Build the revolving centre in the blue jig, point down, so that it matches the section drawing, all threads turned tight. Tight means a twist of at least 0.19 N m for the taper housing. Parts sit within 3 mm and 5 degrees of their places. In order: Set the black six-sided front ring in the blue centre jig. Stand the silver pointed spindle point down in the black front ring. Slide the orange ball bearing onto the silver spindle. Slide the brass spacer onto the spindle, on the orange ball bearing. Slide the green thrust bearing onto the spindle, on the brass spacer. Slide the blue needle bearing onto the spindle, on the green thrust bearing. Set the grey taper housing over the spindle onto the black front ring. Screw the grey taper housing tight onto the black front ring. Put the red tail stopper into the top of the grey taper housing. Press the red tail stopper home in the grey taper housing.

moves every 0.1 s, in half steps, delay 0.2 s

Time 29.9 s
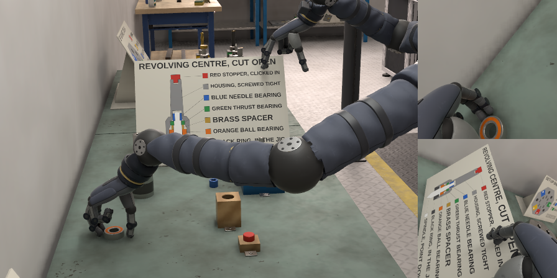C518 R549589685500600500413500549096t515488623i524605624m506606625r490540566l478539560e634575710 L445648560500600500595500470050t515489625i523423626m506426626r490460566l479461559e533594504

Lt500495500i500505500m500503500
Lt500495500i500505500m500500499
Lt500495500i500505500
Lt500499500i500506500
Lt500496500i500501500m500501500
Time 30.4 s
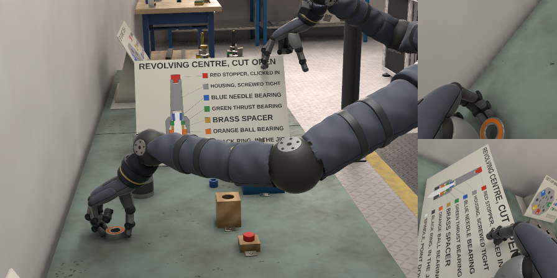C518 R549589685500600500413500549096t515488623i524605624m506606625r490540566l478539560e634575710 L445648560500600500595500470039t515484625i523430626m506430625r490460566l479461559e533594504

Lt501491499i500503499m500504500r500500498l500500499
Lt501485497i499505498m500506498r500500497l501500497
Lt501485497i499507498m500506498
L500496500t501489498i499506498m500505498r500500497l501499497
L502476501t501491499m500504499r500500497l501500497
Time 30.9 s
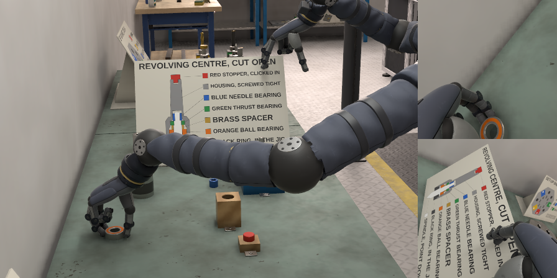C518 R549589685500600500413500549096t515488623i524605624m506606625r490540566l478539560e634575710 L445648560500600500595500470036t515481625i524431626m506431625r490460564l479461558e533594504

L505454503
L518436513i499505499r500500497l500500498
L532430524500502500500t501490498l500500498
L547440538500510500500t501488498i499506499m500505499r500500497
L562460548500520500500t501487498l500499498
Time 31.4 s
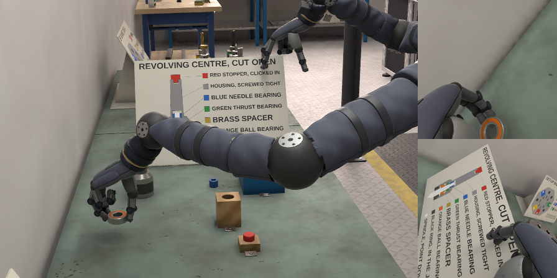C518 R549589685500600500413500549096t515488623i524605624m506606625r490540566l478539560e634575710 L447640561500600500595500470036t515482625i524431625m506431625r491460561l480461554e533591502

L572472555500522500500i499507499m500506498r499499498
L577476558501520498500
L580476560500520497500l500499499
L579476562498520499500r500499499e498496503
L579476562500520500500e494494508
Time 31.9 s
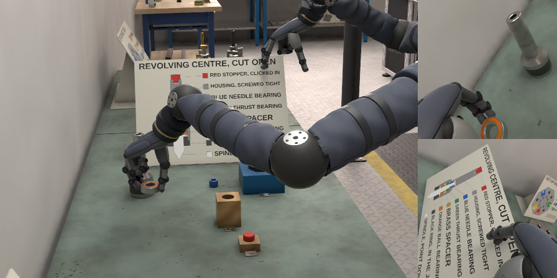C518 R549589685500600500413500549096t515488623i524605624m506606625r490540566l478539560e634575710 L466628576500600500589501454035t515481624i523431626m506432625r490459557l479460552e534589499

L580476560501518498500e494498513
L580476560501518498500r500498499l500499500e491502520
L579476562500520500500e489502526
L579476562500520500500
L580476563500520497500
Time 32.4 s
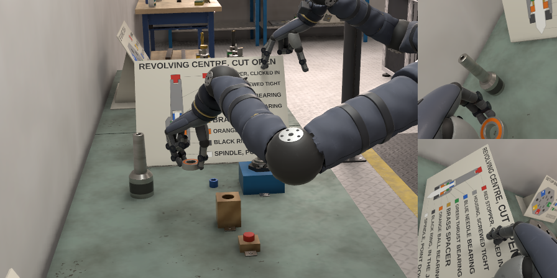C518 R549589685500600500413500549096t515488623i524605624m506606625r490540566l478539560e634575710 L486622591499600500581501441035t515482625i523431626m506432625r490458556l478459551e532589501

L579476562500518497500
L579476562500518500500
L580476560500520500500
L580476560500520500500
L578478559500518500500
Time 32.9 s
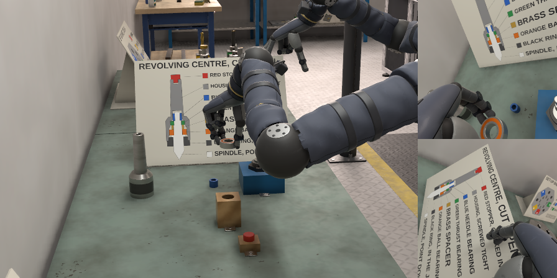C518 R549589685500600500413500549096t515488623i524605624m506606625r490540566l478539560e634575710 L507616608500600500568500427035t515482625i523431626m506432625r490457556l478458551e529590513

L572480557501518498500e489492558
L552496541501514498500e494498540
L528512522500508500500
L510512507500504500500
hold
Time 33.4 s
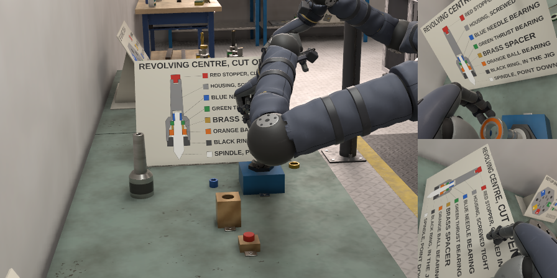C518 R549589685500600500413500549096t515488623i524605624m506606625r490540566l478539560e634575710 L527612623500600500555500416035t515482625i523431626m506432625r490457556l478458551e526590527

hold
hold
L500514500501500498500
L499532502
L497542500
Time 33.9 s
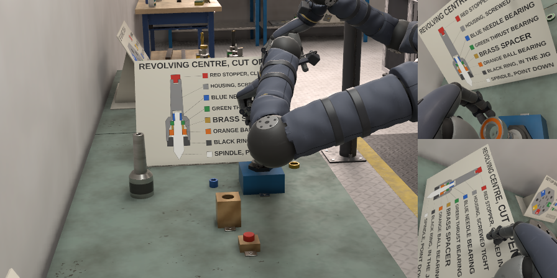C518 R549589685500600500413500549096t515488623i524605624m506606625r490540566l478539560e634575710 L528613624500600500554500416035t515482625i523431626m506432625r490457556l478458551e526591528

L500544500502500501500
L501538498
L501528498
L500524500
L500522500
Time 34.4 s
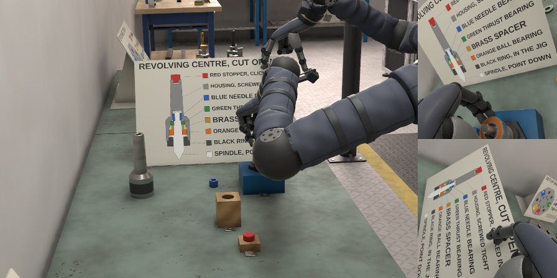C518 R549589685500600500413500549096t515488623i524605624m506606625r490540566l478539560e634575710 L528624624500600501554501416035t515482625i523431626m506432625r490457556l478458551e528596526

L500522500
L500520500
L500512500
hold
hold
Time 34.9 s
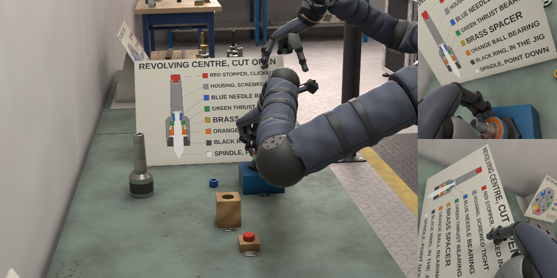C518 R549589685500600500413500549096t515488623i524605624m506606625r490540566l478539560e634575710 L528630624500600501554501416035t515482625i523431626m506432625r490457556l478458551e530599525

Lt500490499i500505499m500504499
L500498500t500497500i500502500m500502500
L501496498t500501500i500499500m500499500
L501492498t500502500i499498500m500498500
L500476500t500503500i499496500m500497500
L500458500t500504500i500496500m500496500
L500432500t500506500i500490500m500490500r500502503l500502504
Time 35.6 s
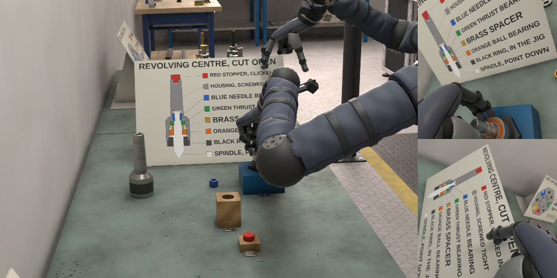C518 R549589685500600500413500549096t515488623i524605624m506606625r490540566l478539560e634575710 L528629624500600501554501416040t515484625i523429626m506430625r490457556l478458551e530599525

L498416496t500503500r500501503l500501503
L487414484500496500500t500501500r500502506l501502506e483450500
L474424467498492499500i501499500r500501503l500500503
L459442447498484499500t500499500l500500503
L449462433498476499500r500500502l500500502
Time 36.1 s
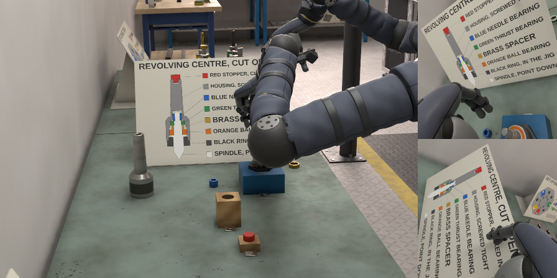C518 R549589685500600500413500549096t515488623i524605624m506606625r490540566l478539560e634575710 L526609622500600501556501417054t515488625i523419626m507420625r490459561l478460556e526590526

L443474428500472500500
L441480427500472500500r500500502
L443482428498474499500r500500502l501500501
L446482431497478500500r500500502
L457486446499482502500
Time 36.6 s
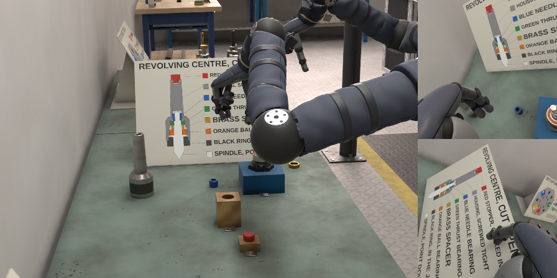C518 R549589685500600500413500549096t515488623i524605624m506606625r490540566l478539560e634575710 L511600603500600501573501432053t515488625i524419626m506419625r490459563l478460558e527584513

L472492463500486500500r500501501l500501501
L485494483r500501501
hold
L500500500
hold
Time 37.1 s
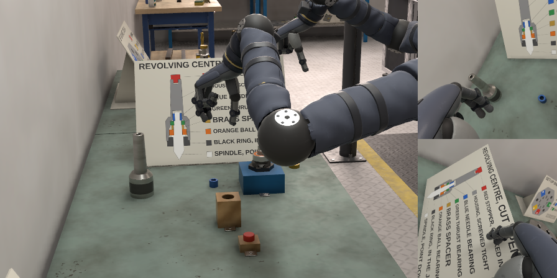C518 R549589685500600500413500549096t515488623i524605624m506606625r490540566l478539560e634575710 L503597593500600501581500442053t515488625i524419626m506419625r490460566l479461560e529581504

R501500496
R504498481500494500500
R510496461500486500500
R516492435500478500500
R518490418500472500500
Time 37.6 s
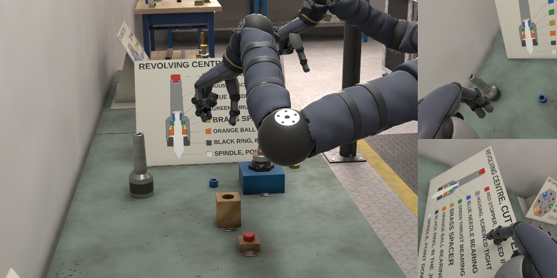C518 R550589682500600500411500546096t515488623i524605624m506606625r490540566l478539560e634575710 L503597593500600500581500441053t515488625i524419626m506419625r490460566l479461560e529581504

R520490409500468500500
R520490404500468500500
R522490406500468500500
R521490407498468499500
R520492409498468499500
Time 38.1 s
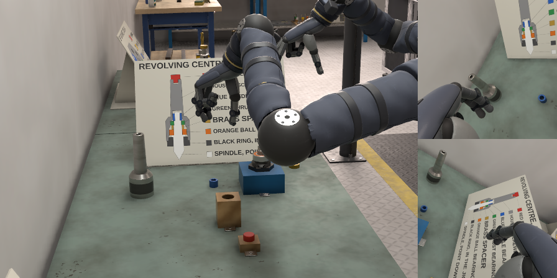C518 R554586661500600501403500524096t515488623i524605624m506606625r490540566l478539560e628574708 L503597593500600500581500441053t515488625i524419626m506419625r490460566l479461560e529581504

R519492413498470499500
R515492433498478499500
R510496454500484500500
R506498477
hold
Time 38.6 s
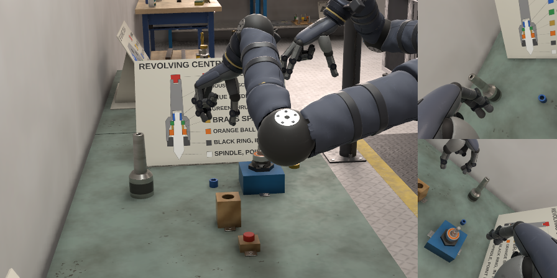C518 R560584637500600500400500495096t515488623i524605624m506606625r490540566l478539560e618572703 L503597592500600500581500441053t515488625i524419626m506419625r490460566l479461560e529581504

hold
hold
hold
R501502498498500499500
R502504494495500497500
R506506487489500495500
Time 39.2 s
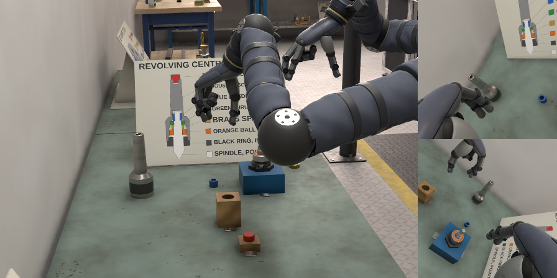C518 R560584635500600500400500493096t515488623i524605624m506606625r490540566l478539560e616572702 L503597593500600500581500441053t515488625i524419626m506419625r490460566l479461560e529581504

R509508480485498494500
R513510475480498491500e506510502
R517510468473500486500e509504504
R521508463469500481500e511506508
R525506457463502479500e511510505
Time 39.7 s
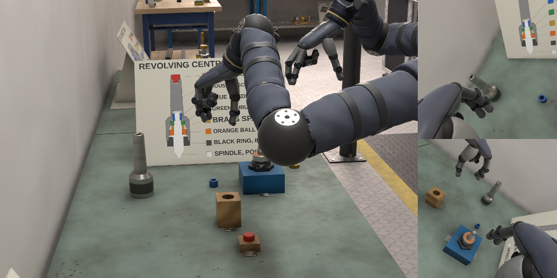C518 R562586630506599489400505492096t515488623i524605624m506606625r490540566l478539560e617575702 L503597593500600500581500441053t515488625i524419626m506419625r490460566l479461560e529581504

R530504453458504476500e512516504
R533498450453504470500e514516505
R535486446448506466500e517514507
R537478447444510461500e518516505
R535466449440512453500e520518506
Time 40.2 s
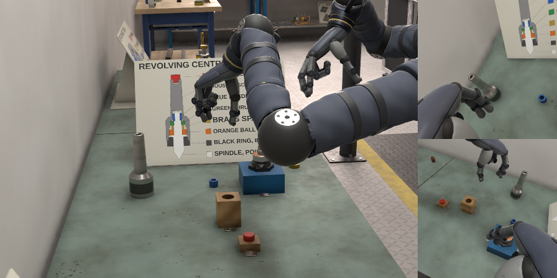C518 R570586617525585454403523489096t515488623i524605624m506606625r490540566l478539560e620577703 L503597593500600500581500441053t515488625i524419626m506419625r490460566l479461560e529581504

R530454453436514448500e521520508
R523442460435518443500e523520509
R513432470432520436500e524520507
R501422484430520429500e525522505
R486418500427522423500e527524504
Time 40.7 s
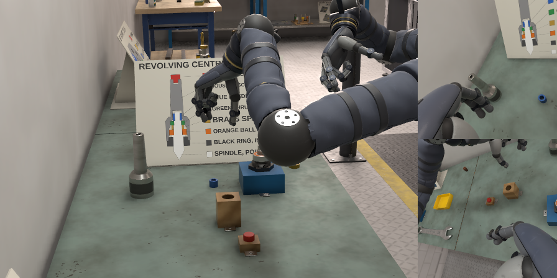C518 R580574602543531415419555478096t515488623i524605624m506606625r490540566l478539560e625582705 L503597593500600500581500441053t515488625i524419626m506419625r490460566l479461560e529581504

R465418515426526417500e528522505
R442424530424528410500e525520503
R421438543425530409500e523512506
R410460549430532415500e517508504
R407480550439534423500
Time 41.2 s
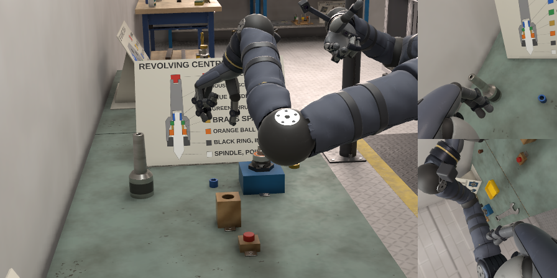C518 R572549603511445417462575445096t515488623i524605624m506606625r490540566l478539560e632587706 L503597593500600500581500441053t515488625i524419626m506419625r490460566l479461560e529581504

R411492550443534428500
R417498552441532430500
R423506554439530431500
R432514555434528430500
R441522554433526429500
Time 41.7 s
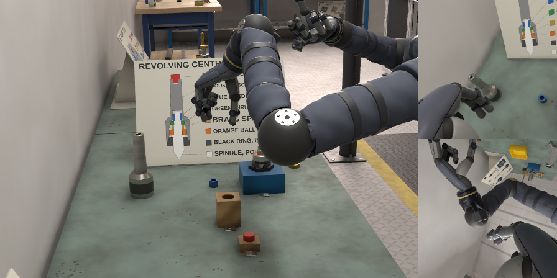C518 R545542619441426467488549414096t515488623i524605624m506606625r490540566l478539560e633587707 L503597593500600500581500441053t515488625i524419626m506419625r490460566l479461560e529581504

R450528551428524428500e484482501
R464534545423522429500e481482496
R476542534420522430500e479484495
R490548525419522431500e479486495
R502550514422522434500e477486494 L500500500
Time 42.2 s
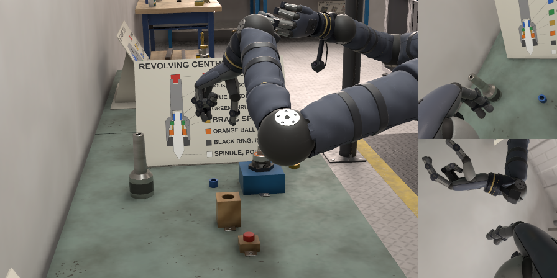C518 R528551635404478520481494402096t515488623i524605624m506606625r490540566l478539560e629584706 L503597593500600500581500441053t515488625i524419626m506419625r490460566l479461560e529581504

R515552506428524435500e479486495
R524550500434526437500e479484495
R533550494439526441500e482486495
R543548491447526443500e483486493
R548542490454528446500e481486492
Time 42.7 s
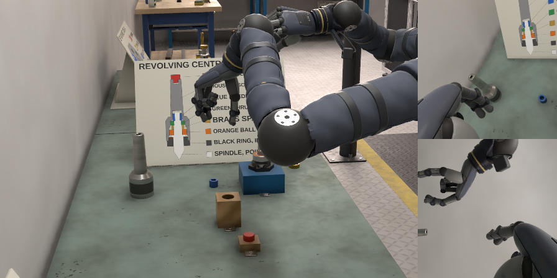C518 R529566640418549529448456427096t515488623i524605624m506606625r490540566l478539560e624580705 L503597593500600500581500441053t515488625i524419626m506419625r490460566l479461560e529581504

R548536490462528449500e480486491
R550530491469526454500e485486494
R550524491475524458500
R547520492482522463500
R542516495486520468500
